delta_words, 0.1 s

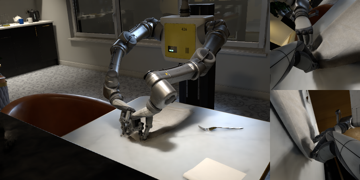R -75 569 1090, -16 74 -65, 83 -25 -49, 0, tips 17 43 134, 18 59 135, 7 49 68, -11 47 60. L -4 571 1041, -6 99 -11, 82 -1 -57, 0, tips 17 -42 135, 18 -56 136, 7 -47 71, -11 -45 63. Camera 588, -2 33 94, 100 6 0

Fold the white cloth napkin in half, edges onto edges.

R up 1 tipaway 1t501509497i502491497m500499501r500500500 L down 4 tipaway 0t504469486i506530484m500499497r500499498
